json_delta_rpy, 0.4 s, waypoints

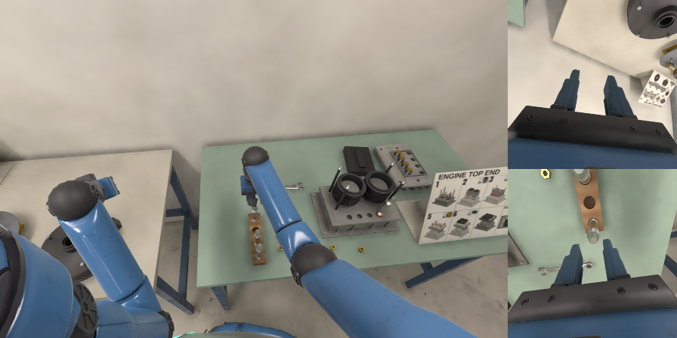R 546 82 176, 0 0 -100, -27 96 0, 34. L 393 479 368, 51 43 -74, -64 77 0, 40. Base. Camera 105 13 924, 61 10 -79, 17 -99 0

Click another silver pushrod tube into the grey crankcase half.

{"right": {"position": {"x": -2.4, "y": 2.6, "z": -47.2}, "rotation": {"roll": 0.5, "pitch": -0.2, "yaw": 0.0}}, "base": {"forward": 0.0, "left": -0.1, "turn_left": 0.0}}
